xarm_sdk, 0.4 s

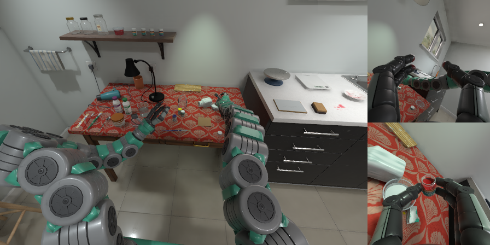R 1032 -150 96, 95 5 -31, 27 -64 72, 21, tips 0 -20 145, 12 18 146, -12 19 147. L 599 161 304, 61 -61 50, -79 -49 37, 55, tips 0 37 145, 12 -36 147, -12 -36 147. Camera 33 9 738, 74 8 -67, 11 -99 0
right.set_servo_cartesian([1031.8, -149.6, 96.3, 113.2, -38.2, 78.3])
right.set_gripper_position(144)
right.move_thumb(0.0, -19.7, 145.3)
right.move_index(11.5, 18.2, 146.3)
right.move_middle(-11.5, 19.3, 146.7)
left.set_servo_cartesian([599.3, 161.1, 304.1, 36.4, -51.4, 91.7])
left.set_gripper_position(374)
left.move_thumb(0.0, 36.9, 145.5)
left.move_index(11.5, -35.6, 146.7)
left.move_middle(-11.5, -35.8, 146.9)

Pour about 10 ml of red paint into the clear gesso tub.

right.set_servo_cartesian([1032.3, -152.1, 94.8, 109.7, -25.2, 84.2])
right.set_gripper_position(44)
right.move_thumb(0.0, -2.6, 138.9)
right.move_index(11.5, 5.3, 142.2)
right.move_middle(-11.5, 4.9, 141.9)
left.set_servo_cartesian([599.2, 161.3, 304.1, 36.4, -51.4, 91.7])
left.move_thumb(0.0, 37.6, 145.4)
left.move_index(11.5, -35.2, 146.6)
left.move_middle(-11.5, -36.0, 147.0)
